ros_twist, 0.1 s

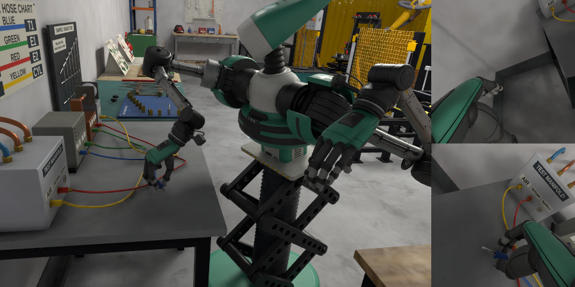R 451 -36 37, 1 -3 -100, 100 -10 2, 10, tips 15 33 125, 25 57 125, 8 59 125, -10 43 56, -22 42 51. L 261 402 232, 0 0 -100, -100 0 0, 96, tips 15 12 123, 21 -106 124, 4 -106 125, -13 -107 122, -28 -104 102. Base. Camera 775 761 520, -51 -78 -38, -85 53 5

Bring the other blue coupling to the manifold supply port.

right_twist: {linear: {x: 0.023, y: -0.003, z: 0.034}, angular: {x: 0.04, y: 0.01, z: -0.31}}
right_gripper: {position: 0.000}
right_thumb: {thumb_x: 0.000, thumb_y: 0.000, thumb_z: 0.000}
right_index: {index_x: 0.000, index_y: 0.000, index_z: 0.000}
right_middle: {middle_x: 0.000, middle_y: 0.000, middle_z: 0.000}
right_ring: {ring_x: 0.000, ring_y: 0.000, ring_z: 0.000}
right_little: {little_x: 0.000, little_y: 0.000, little_z: 0.000}
left_twist: {linear: {x: 0.000, y: 0.000, z: 0.000}, angular: {x: 0.00, y: 0.00, z: 0.00}}
left_gripper: {position: 0.096}
left_thumb: {thumb_x: 0.000, thumb_y: 0.000, thumb_z: 0.000}
left_index: {index_x: 0.000, index_y: 0.000, index_z: 0.000}
left_middle: {middle_x: 0.000, middle_y: 0.000, middle_z: 0.000}
left_ring: {ring_x: 0.000, ring_y: 0.000, ring_z: 0.000}
left_little: {little_x: 0.000, little_y: 0.000, little_z: 0.000}
cmd_vel: {linear: {x: 0.000, y: 0.000}, angular: {z: 0.00}}
